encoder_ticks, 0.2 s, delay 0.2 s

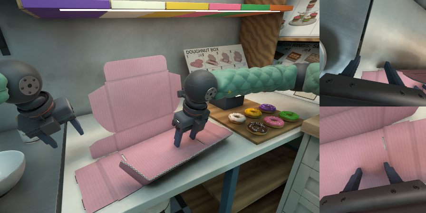R joints 78 39 -82 129 -113 95 -95, 613 -55 17, 27 1 -96, 4 -100 0, 60. L joints 103 63 -103 117 87 -63 54, 743 281 88, 33 -25 -91, -7 -97 24, 66. Torso joints 568. Base. Camera 245 259 354, 79 -47 -40, -53 -85 -4
2934,2493,1118,3516,765,3129,965,60,3219,2768,878,3385,3036,1336,2663,66,568,0,0,2048

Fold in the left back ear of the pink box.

2924,2493,1109,3511,754,3123,966,60,3217,2764,878,3383,3031,1337,2673,66,567,0,0,2048
